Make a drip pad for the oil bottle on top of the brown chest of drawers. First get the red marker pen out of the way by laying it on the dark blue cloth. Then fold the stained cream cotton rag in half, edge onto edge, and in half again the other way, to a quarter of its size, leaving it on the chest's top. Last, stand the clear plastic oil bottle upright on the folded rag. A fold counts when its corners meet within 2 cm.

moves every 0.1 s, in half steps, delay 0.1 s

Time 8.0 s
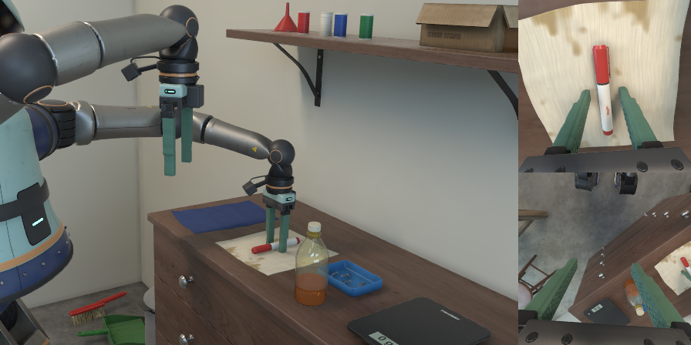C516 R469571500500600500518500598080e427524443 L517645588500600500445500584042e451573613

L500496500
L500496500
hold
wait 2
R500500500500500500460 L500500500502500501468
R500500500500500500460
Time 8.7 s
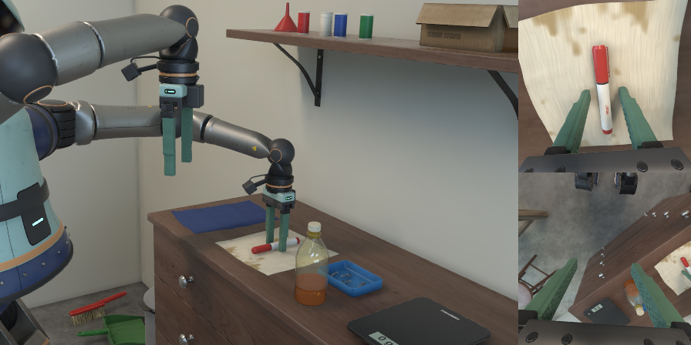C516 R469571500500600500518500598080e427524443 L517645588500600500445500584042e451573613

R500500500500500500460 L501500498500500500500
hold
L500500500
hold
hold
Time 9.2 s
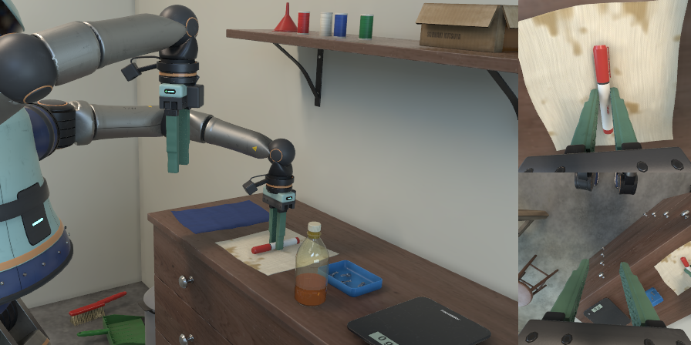C516 R469571500500600500518500598037e427524443 L517645588500600500445500584016e451573613

hold
R502502504502506501500 L499482502500500500490
R507508508506514501500 L497452505
R510512515510522503500 L487438523
R513514517513528505500 L470448550
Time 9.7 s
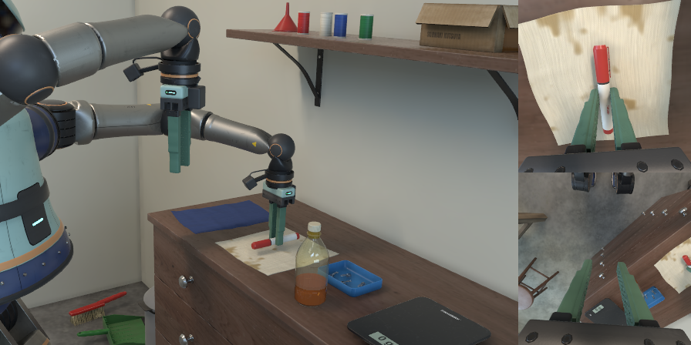C516 R470572501499600502523498597037e427524443 L517640588500600500445500584016e450571614

R516516521514532503500 L454466573
R516516521514532503500 L448486583
R514516520513532505500 L447496585
R514516520513532505500 L447498585
R516516521514530503500 L446500587500500500500
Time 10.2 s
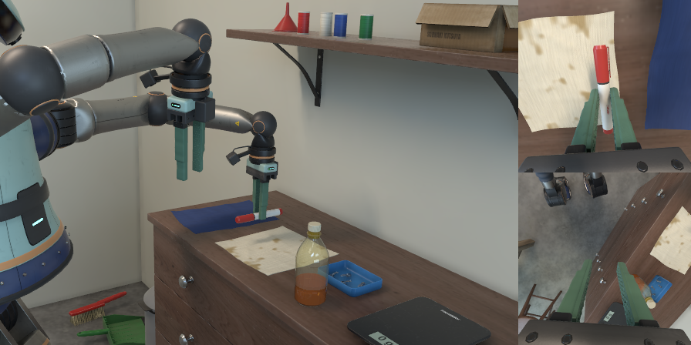C516 R473576506497599515551488585037e429528443 L505632608500600500445500584016e436568628

R514516520514530503500 L446500587
R514516520516532504500 L447500585
R514516520516532504500e500504491 L446500587
R514516520514530503500 L449510582
R516514521513530505500 L454528573
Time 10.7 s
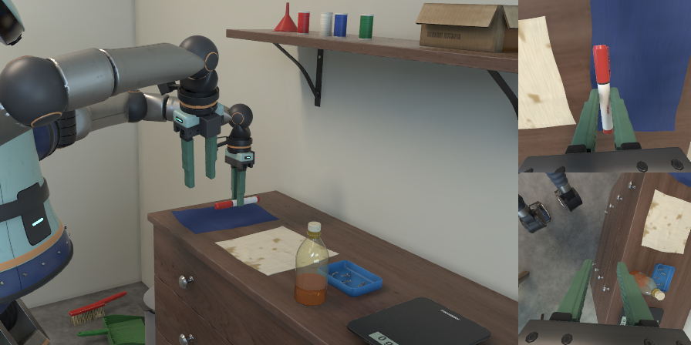C516 R478581512500595530576480562037e431531440 L489632634500600500445500584016e416569639

R516516521513532505500 L469542551
R514516520514532503500 L487546523
R513514517512528502500 L497542505
R511510513510520503500 L500528500
R507508508506514501500 L502516501
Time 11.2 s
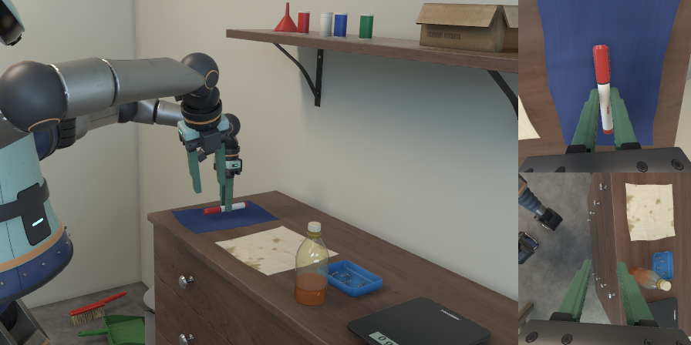C516 R482584517506591540590478538037e431532439 L484642642500600500446500584016e413570640

L500506500
hold
hold
hold
L500500500500500500515
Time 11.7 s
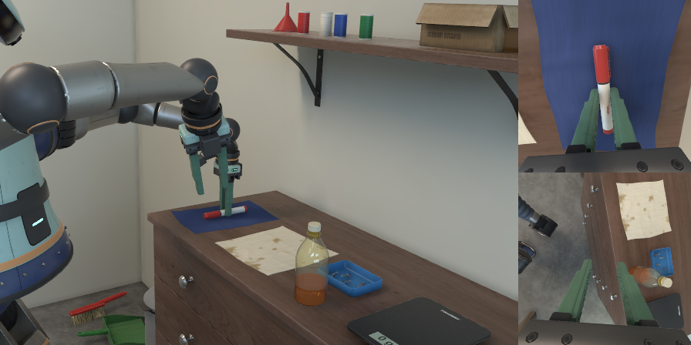C516 R482585518508590542592477532037e431533438 L484644642500600500446500584016e413570640

hold
hold
hold
R503504506503506502500 L500486500
R512512516507514504500 L500464500
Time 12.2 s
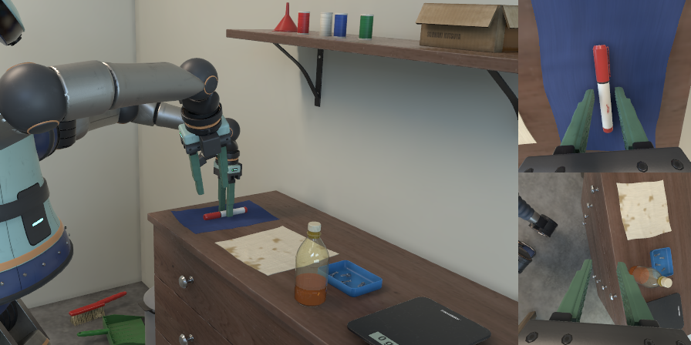C516 R482585518508590542592477531037e431533438 L484644642500600500446500584031e413570640

R518522524510522503500 L501448494
R522528531514530503500 L499444486500502500500
R522538533516532504500 L498452471501510498500
R524550534513532505500 L500466456501520494500
R526556535513532505500e511512522 L499480444500528491500
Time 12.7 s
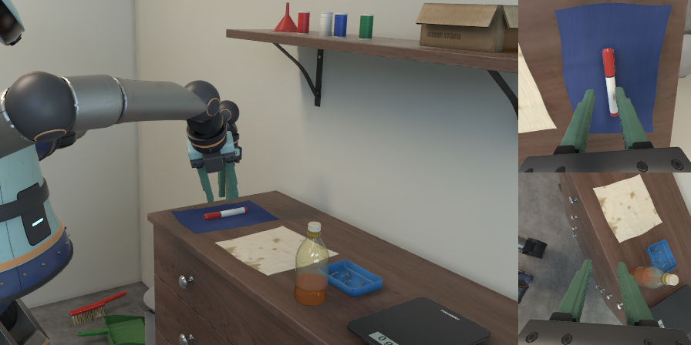C516 R488593526515586549598480505037e433536440 L484631638501600501450500587031e411569641

R524560534514532503500 L500488436500530491500
R523560532514532503500 L500492431502530492500
R522562533516532504500 L498492430502530492500
R524562534514532503500 L498492430500530491500
R524562534514532503500 L498492430500530491500
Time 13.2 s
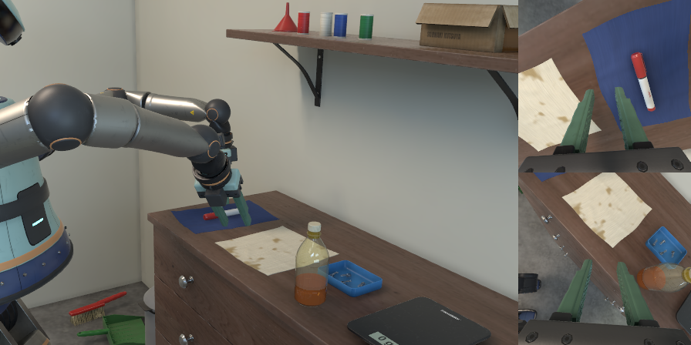C516 R494610535527580554595486473037e437540447 L483628620510599501476502597031e409569641

R525562533514532503500 L499494433502530492500
R525562533514532503500 L501498434502530492500
R529560537514532503500 L501506434499528493500
R533562544513530505500e506542570 L501520436499526493500
R532556541511526504500e508554559 L505532446501522494500
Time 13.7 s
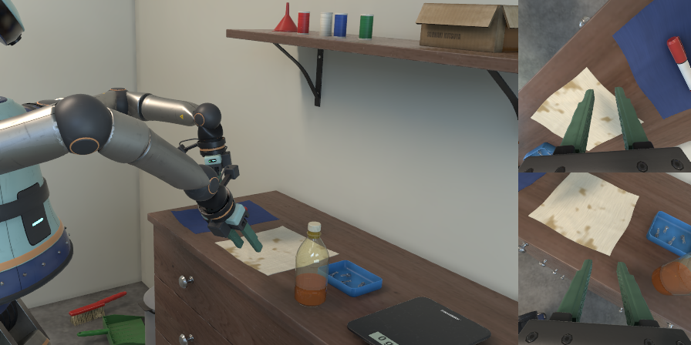C516 R503629547541574554582497443037e439549466 L483629600519598498506501600031e412569640

R530546536508520502500e502552545 L506536457500516496500
R522532526504514500500e502542533 L503530474499510497500
Re501518519 L501514489
R502502501
R500500500
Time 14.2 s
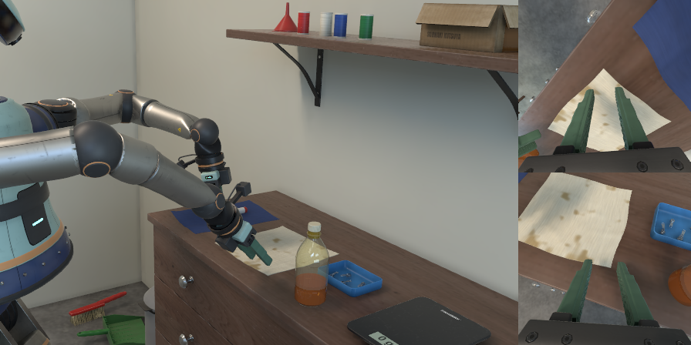C516 R507636552545572552575500434037e440557473 L484634593521598497515500599031e415570639

hold
R500500500
R504508509 L502514501
R514524528e504562509 L507538499
R518534538e504586514 L510550499
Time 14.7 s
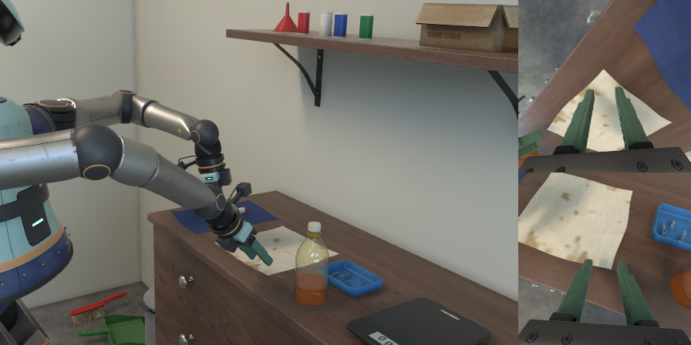C516 R508638554545572552575500434037e440559474 L484637593521598497515500599031e415570639

R517530530501500498500e496588511 L509544500502498501500e508508498
R512518520e494568506 L504528500e510502499
R507508504e497532501 L503512499
R502502501
hold
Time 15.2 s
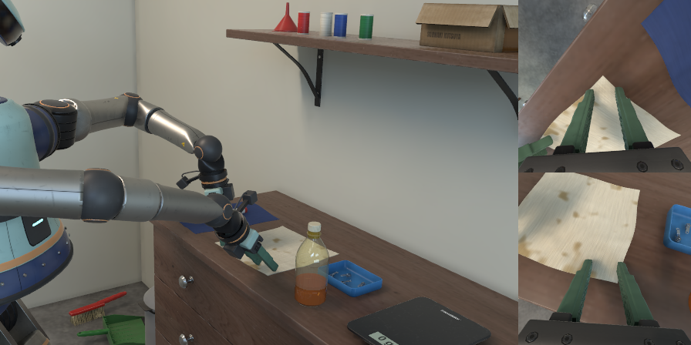C516 R511643559546572553575500434037e440577476 L486645593520598497514500599031e418572638

hold
L500502500
R502502501 L502504501
R502504504 L502506501
R502506505 L500506500
L500506500
hold
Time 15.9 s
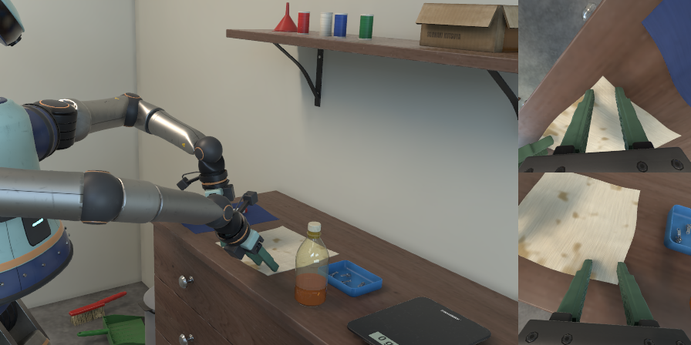C516 R511644560546572553575500434037e439579477 L486645593520598497514500599031e419572638

hold
R502502501 L500508500
R502504501
R502504504
R502504504
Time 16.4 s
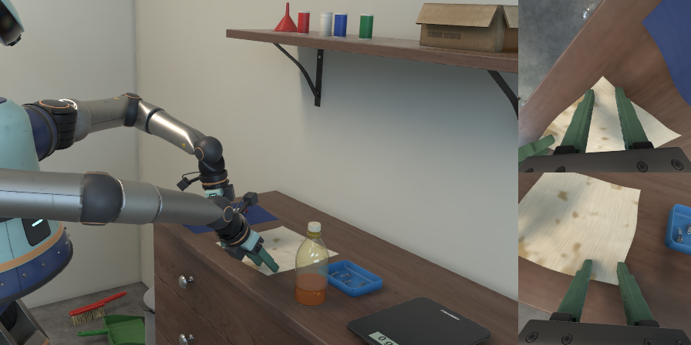C516 R511644560546572553575500434037e439579478 L487645593521598497514500599031e419572638

R503504502
hold
R500504500500500500497
R500504500500500500509
hold
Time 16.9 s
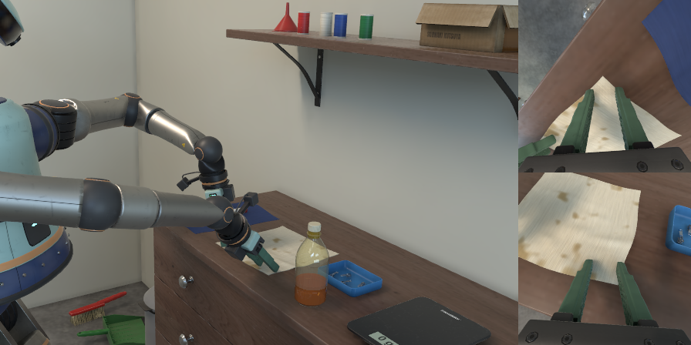C516 R512644561546571553575500434036e438582478 L487645593521598497514500599031e419572638

hold
hold
R499506502499500502490e489552496 L500506500500500500490
R498506503499500502490e486562497 L501506498500500500490
R502506497498502499490e491540500 L502506497500500500490
R500506500498502499490e495518502 L501506498500500500490
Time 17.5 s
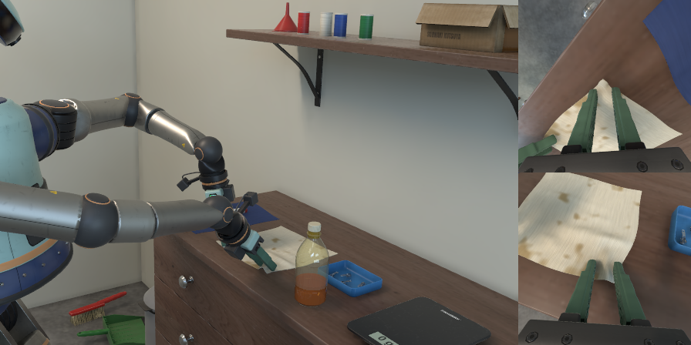C516 R511644561546571553575500434024e437590477 L487645593521598497514500599019e419572638

R500506500499502502490 L501506498500500500490
R502506497499500502492 L500506500499500502494
R501506498498500499493
L499506502502500501500
hold
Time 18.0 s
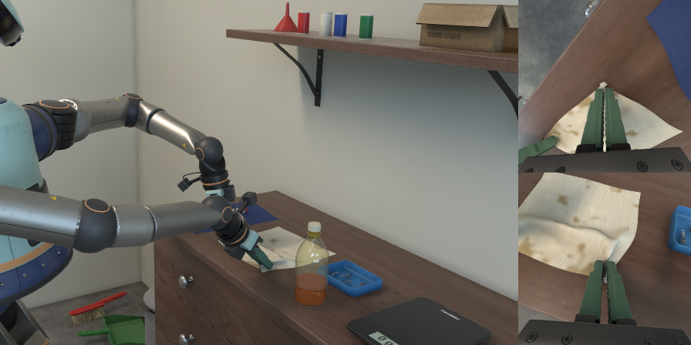C516 R511644561546571553575500434007e436591477 L487645592521598497514500599003e419572638

R501506498499500502500
hold
hold
R499480497 L496480500
R496452495 L495452497499502502500
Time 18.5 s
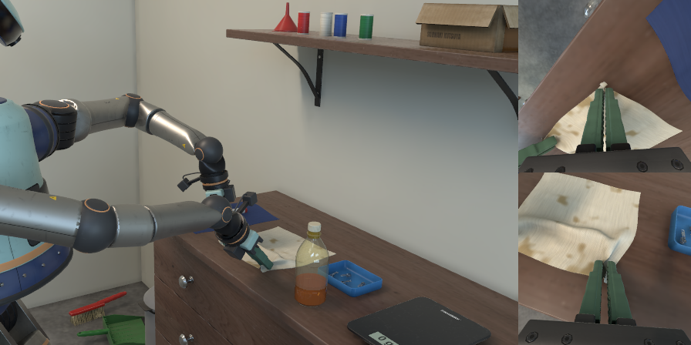C516 R511644561546572553575500434007e436591477 L487645592521598497514500599002e419572638

R494428494 L494430494
R492422493 L491422495
R494420494501500498500 L491420495
R494420494506500494500 L492420493
R492418493512500491500 L492418493499500502500
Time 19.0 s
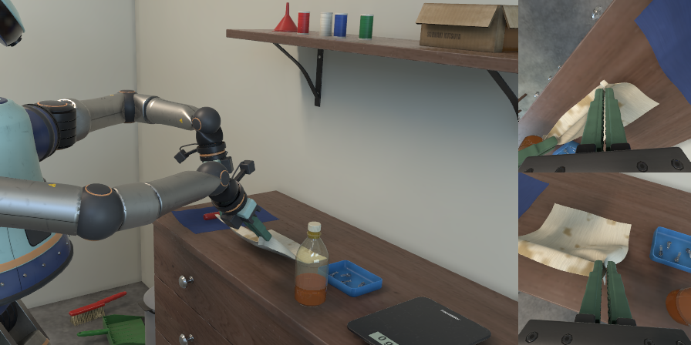C516 R509624560547571553575500434007e441582470 L485625591521598497515500599002e417570639

R491420492513500489500 L492418493
R491422495512500491500 L492420493
R493420496512500491500 L491422492
R492424493510500490500 L492424493
R494432494510500490500 L494432494
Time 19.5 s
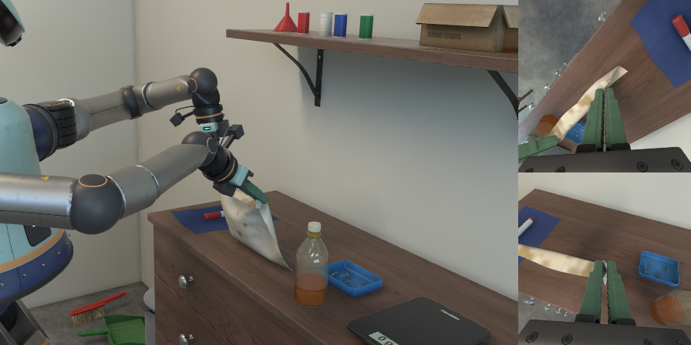C516 R507600558554558561575500434007e443574457 L482600589520598497514500599002e421566637

R495446497509500492500 L496446495
R497460498507498495500 L497460498e507484495
R498480499504498498500 L497480498
hold
hold
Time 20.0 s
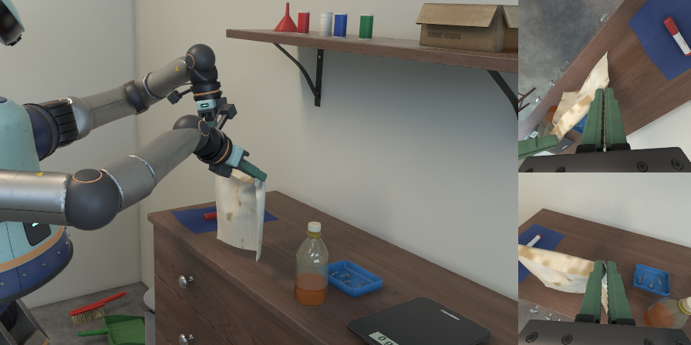C516 R506590557556552564575500434007e443572454 L481591588520598497514500599002e423563636

L502502501500502500500
L500500500
hold
hold
hold
